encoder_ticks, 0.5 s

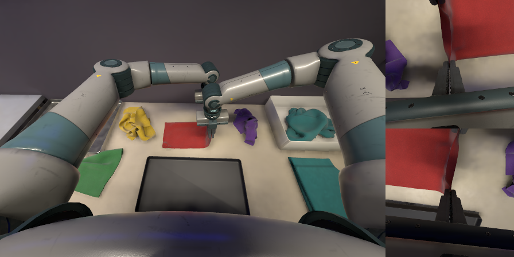R joints 91 22 -113 115 -99 74 -88, 493 -80 92, 0 -9 -100, 5 -99 9, 3. L joints 81 7 -97 78 83 -75 -105, 631 -71 90, 1 -9 -100, -5 99 -9, 5. Torso joints 769. Base. Camera 129 1 682, 56 2 -83, 3 -100 0
3085,2295,758,3353,920,2887,1042,3,2967,2127,945,2938,2997,1192,855,5,769,0,0,2048

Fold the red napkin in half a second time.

3115,2111,781,3246,1017,2996,1095,2,2961,2305,1002,3086,3021,1245,808,2,770,0,0,2048
